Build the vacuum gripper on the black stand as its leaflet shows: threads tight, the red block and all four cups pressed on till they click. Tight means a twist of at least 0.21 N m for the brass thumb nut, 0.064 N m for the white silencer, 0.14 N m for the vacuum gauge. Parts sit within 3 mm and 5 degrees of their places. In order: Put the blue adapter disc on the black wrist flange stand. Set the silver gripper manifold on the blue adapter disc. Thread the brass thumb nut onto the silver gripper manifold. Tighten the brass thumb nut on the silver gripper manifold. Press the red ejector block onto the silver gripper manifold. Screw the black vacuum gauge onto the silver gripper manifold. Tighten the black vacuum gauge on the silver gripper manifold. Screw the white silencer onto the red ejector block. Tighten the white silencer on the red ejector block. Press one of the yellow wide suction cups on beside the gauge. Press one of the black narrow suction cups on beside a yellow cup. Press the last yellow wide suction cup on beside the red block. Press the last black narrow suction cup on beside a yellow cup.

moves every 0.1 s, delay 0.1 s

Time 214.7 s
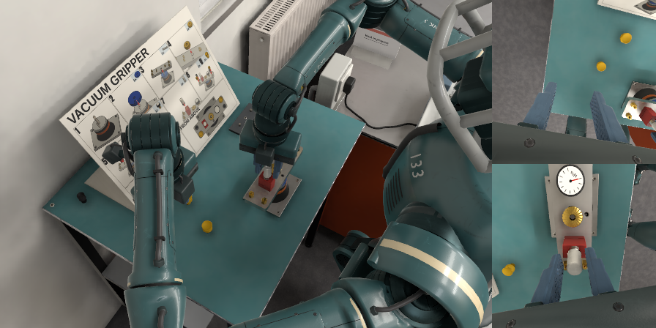C556 R515687375499600499599501486029e564623430 L472669341501600498554502584044e485629267

R500500500500451500500e500503501
R500500500500452500500
R500500500500451500500
R500500500500451500500
R500500500500452500500
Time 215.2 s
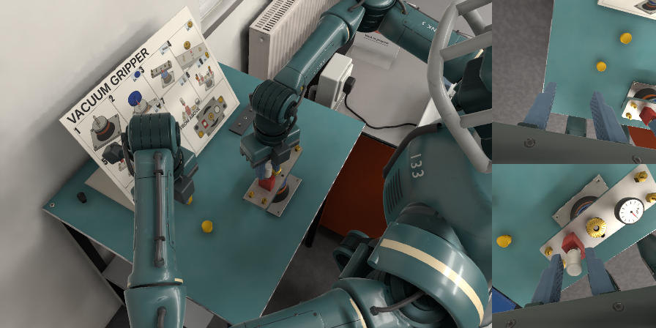C556 R514687374500600498571501570029e564625431 L472669341501600498554502584044e485629267

R500500500500451500500
R500500500500451500500
R500500500500452500500
R500500500500451500500
R500500500500451500500
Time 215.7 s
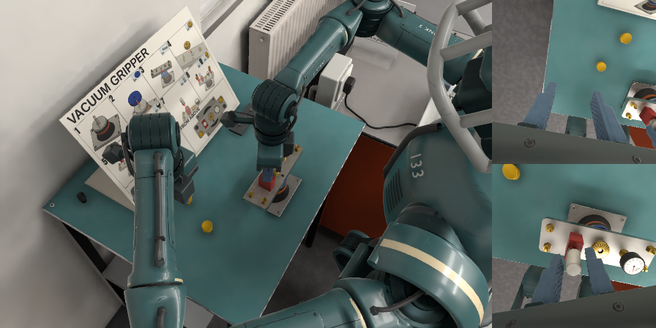C556 R515687371501600499488501599029e564629431 L472669341501600498554502584044e485629267

R500500500500457500500e500500500
R500500500500468500500
R500500499500480500500
R500500499500491500500
hold
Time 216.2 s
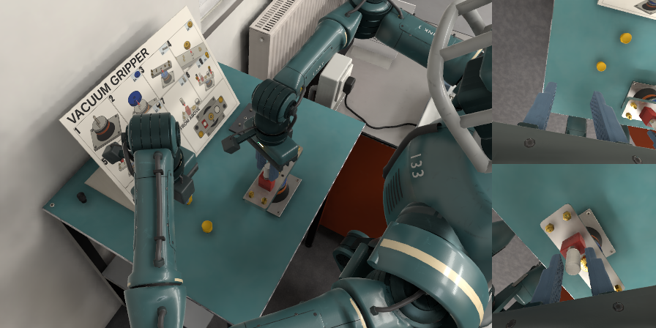C556 R516687371502600500433501575029e564629431 L472669341501600498554502584044e485629267

hold
R500500500500500500495
hold
R500500500500500500495
R500500500500500500495
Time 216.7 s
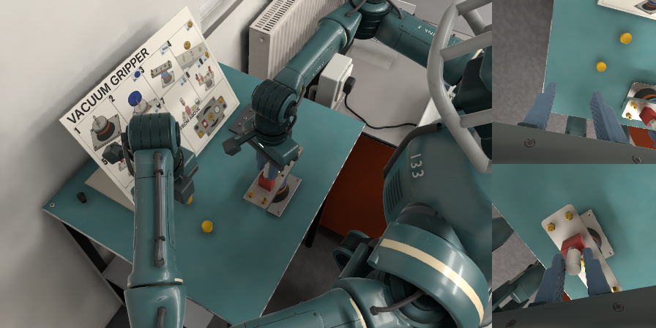C556 R516686371501600500433501574019e564629431 L472669341501600498554502584044e485629267

hold
R500500500500500500495
hold
R500500500500501500495
hold
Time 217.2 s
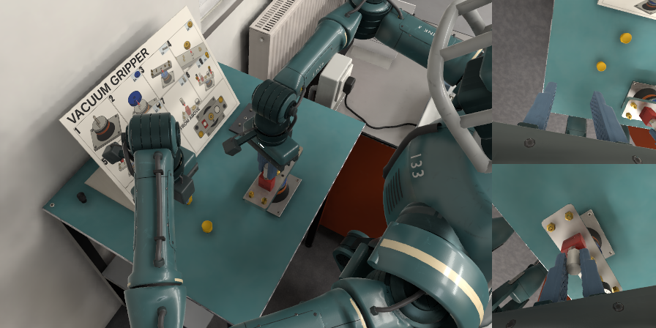C556 R516686370501600500433501574016e564629431 L472669340501600498554502584044e485629267

R500500500500500500495
R500500500500500500504
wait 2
R500500501500507500500
R500500501500517500500
R500500501500528500500
R500500501500536500500
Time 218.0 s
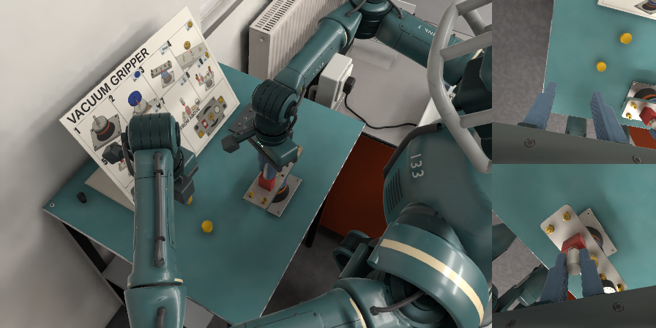C556 R515686371501600500453501588016e564629431 L472669340501600498554501584044e485629267

R500500501500541500500
R500501501500542500500
R500500501500542500500
R500500500500541500500
R500500500500541500500
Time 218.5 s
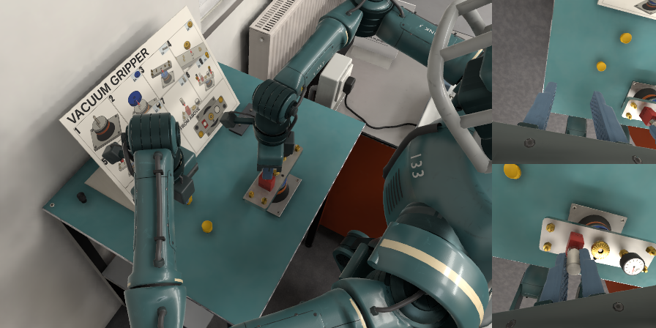C556 R514687372501600499521501598016e564627431 L472669340501600498554501584044e485629267

R500500500500541500500e500493498
R500500500500541500500
R500501500500540500500
R500501500500532500500
R500501500500523500500
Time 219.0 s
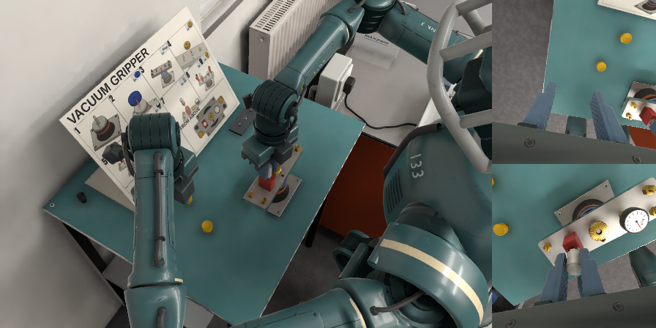C556 R514687374500600499581501559016e564625431 L472669341501600498554502584044e485629267

R500501500500513500500
hold
hold
R500500500500504500500
R500500500500508500500
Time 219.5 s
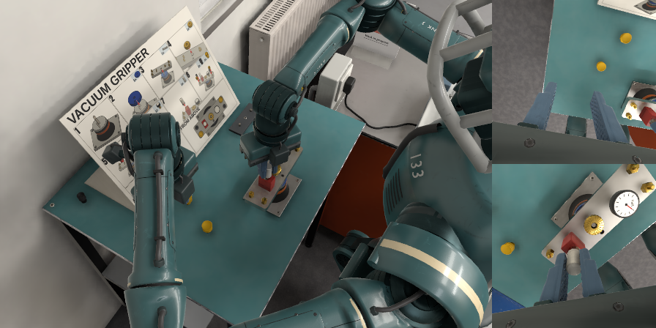C556 R514687374500600499590501544016e564624431 L472669341501600498554502584044e485629267

R500500500500512500500
R500500500500515500500
R500500500500514500500
R500500500500511500500
hold
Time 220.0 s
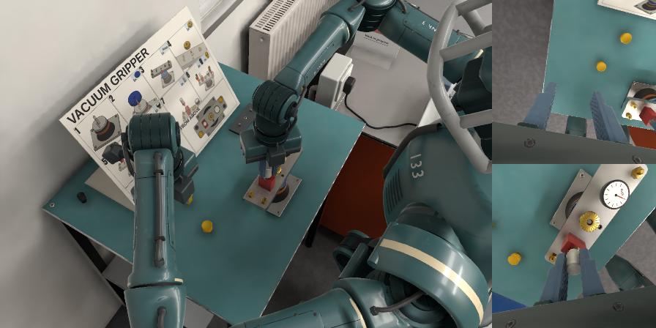C556 R515687375500600499597501524016e564624430 L472669341501600498554502584044e485629267

hold
hold
R500500500500501500515
hold
hold
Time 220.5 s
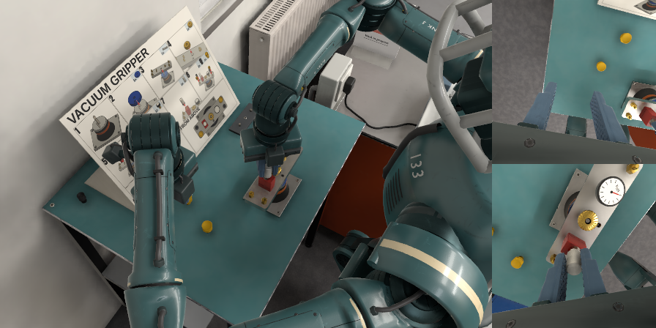C556 R515687375500600499598501521027e564623430 L472669341501600498554502584044e485629267

hold
R500498500
R500495500500499500500
R500490500500497500500
R500484501500496500500
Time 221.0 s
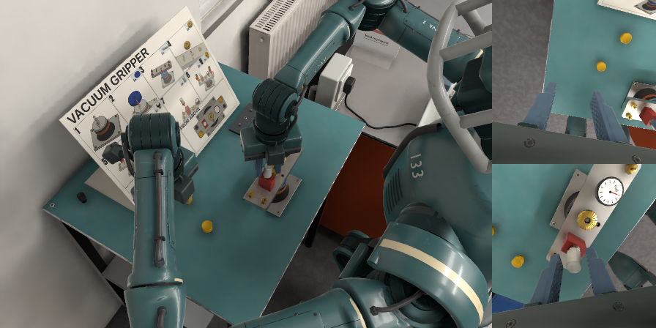C556 R515684375500600499597501523031e564622430 L472669341501600498554502584044e485629267

R501482506500494500500
R501485515500491500500
R501490526500487500500
R502496535500485500500
R502500540500484500500e520502522
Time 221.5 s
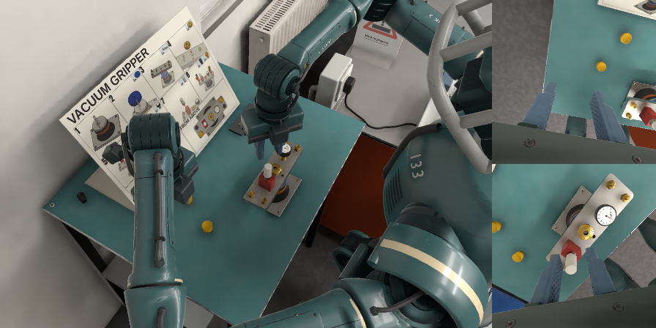C556 R515678385500600499591501541031e570621437 L472669340501600498554501584044e485629267

R501502540500485500500
R501502533500487499500
R501502522500491499500
R501501513500495500500
L500500500
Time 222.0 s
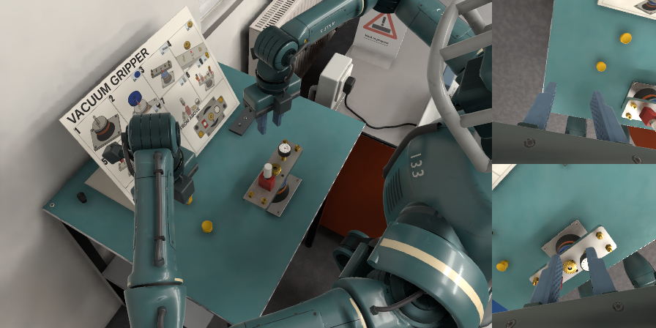C556 R515678399500600498581501559031e578623444 L472669341501600498554501584044e485629267

hold
hold
hold
R500502506500499500504 L501503502500501500500
R499505514500497500500 L503507504500503500500
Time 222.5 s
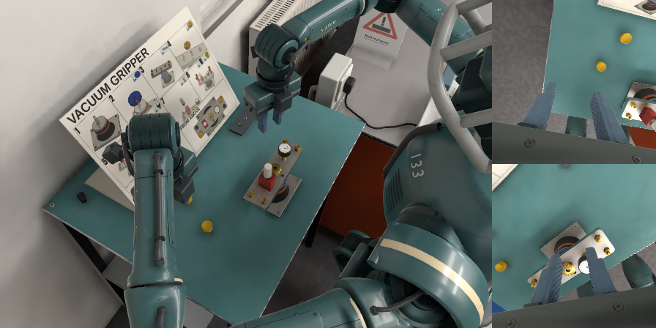C556 R516679400500600498580501560032e578623445 L472669341501600498554501584044e485629267

R500510525500494500500 L506515507500505500500
R501513534500492500500 L508521510500506500500
R500516541500490500500 L509527513500508500500
R499517545500489500500 L510530515501509500500e497507509
R500518546500489500500e516509511 L511532515501510500500
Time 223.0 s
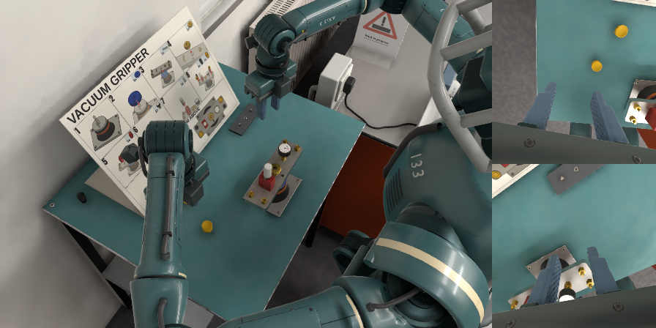C556 R515686419501600498570501571035e586629451 L476681347501600498564501576044e483633271

R500517546501489500500 L511531514500510500500
R499516544501489500500 L511531514500510500500
R500519543500490500500 L510532514500509500500
R499518545500490500500 L509529513501508500500
R499517544500489500500 L507525510501506500500
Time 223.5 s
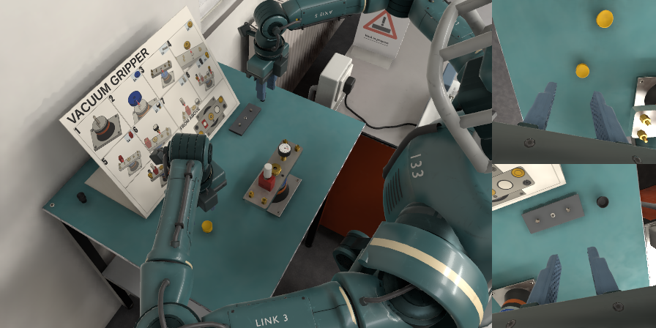C556 R515696443501600498555501584035e591634455 L482698354500600498577501564044e481638278

R499516538501490501500 L504522505500504500500
R500517530501493501500 L502519503500502500500
R499517518501496500500 L501516501
R499519509500498500500 L500514500
R499518503500499500500 L499513499
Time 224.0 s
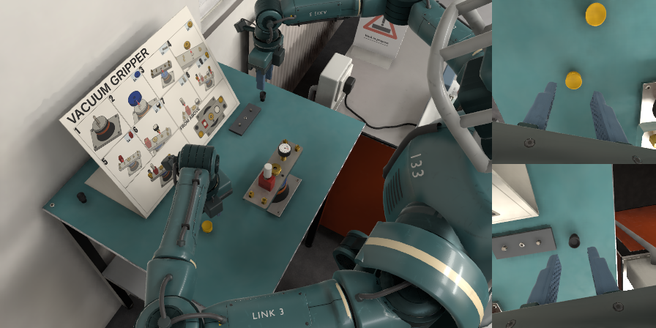C556 R515705456501600499544501590035e591639455 L483708356500600498579501561044e481643280

R501517500 L500511500
R501512499 L500507500
R500507500 L500504500
R499503500 L500502500
hold
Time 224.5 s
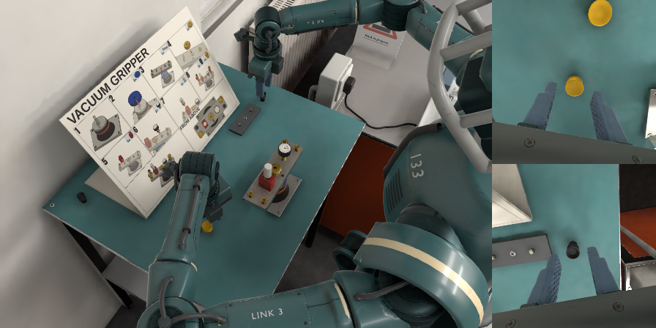C556 R515711456501600499544501590035e591642454 L483712356500600498579501561044e481644280

hold
hold
R500502500500500500495 L500502501500500500490
R500505500 L500504501
R500508500 L500508501
R500509500 L500510501
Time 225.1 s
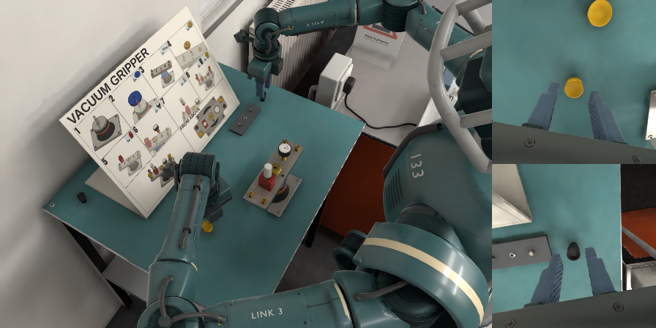C556 R515712456501600499544501590030e591643454 L483713356500600498579501561034e481645281

R500511499 L499511500
R500511499 L499510500
R500508500 L500508500
R499505500 L500505501
hold
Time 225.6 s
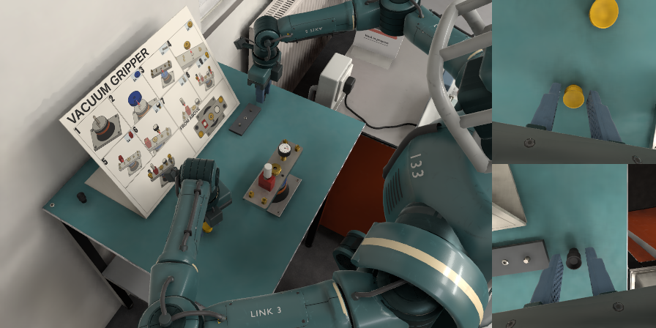C556 R515717456501600499544501590030e590645454 L483718357500600498579501561034e481647281

R500501500
L500500499
hold
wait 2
R500500501500500500492 L500500499500500500492
hold
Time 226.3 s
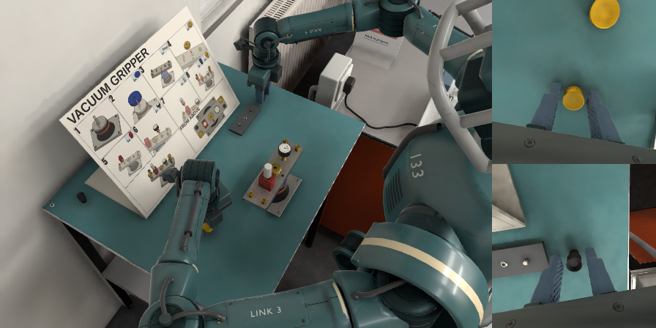C556 R515718456501600499544500590024e590646454 L483719356500600498579501561026e481647281

R500500500500500500492 L500500499500500500492
R500500499500500500492 L500500500500500500492
hold
R500500500500500500493 L500500500500500500492
hold
R500500501500500500493 L500500500500500500492
hold
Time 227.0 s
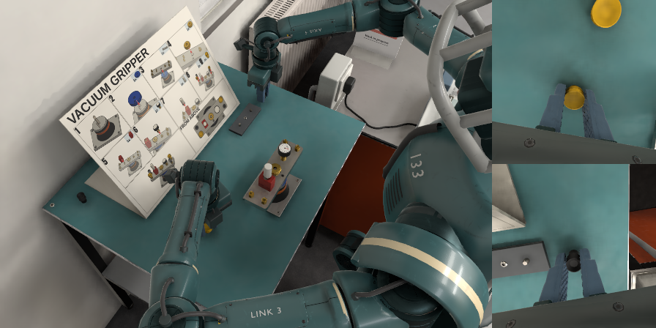C556 R515718456501600499544500590016e590646454 L483719356500600498579501561022e481647281

R500500500
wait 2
R500499500 L500498500
L500495500
R500497500 L500489501
R500496500 L501484502500501500500
